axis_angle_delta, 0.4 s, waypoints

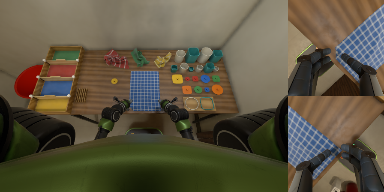R 323 -143 86, 26 0 -97, -72 -67 -19, 25, tips 0 -21 145, 12 20 146, -12 20 146. L 324 126 88, 26 -1 -97, 68 -71 19, 25, tips 0 22 145, 12 -20 147, -12 -20 147. Base. Head 0 69. Camera 86 0 905, 36 0 -93, 0 -100 0

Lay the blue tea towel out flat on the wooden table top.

right position: 0.0 0.0 0.0; gripper: 2.5; thumb: 0.0 0.0 0.0; index: 0.0 0.0 0.0; middle: 0.0 0.0 0.0
left position: 1.1 -2.2 -2.0; rotation: 0.01 1.00 0.01 6.9; gripper: 1.1; thumb: 0.0 -0.8 0.0; index: 0.0 0.8 0.0; middle: 0.0 0.8 0.0
base: 0.0 0.0 0.0
head: 0.0 -0.1
